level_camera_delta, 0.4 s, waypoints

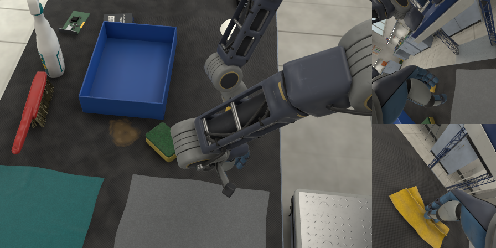R 160 935 696, -22 98 2, 97 22 -11, 0, tips 13 33 106, 21 41 105, 5 42 107, -11 38 102. L 109 801 473, -1 100 0, -75 -1 -67, 30, tips 13 -18 104, 18 -60 105, 3 -61 105, -10 -61 102. Camera 953, 1 80 59, 100 -1 0

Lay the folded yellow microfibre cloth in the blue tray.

R493452501500499498500t501524491i495488494m499491496r500500500 L500500500500500500501t500500500i500500500m500500500r500500500
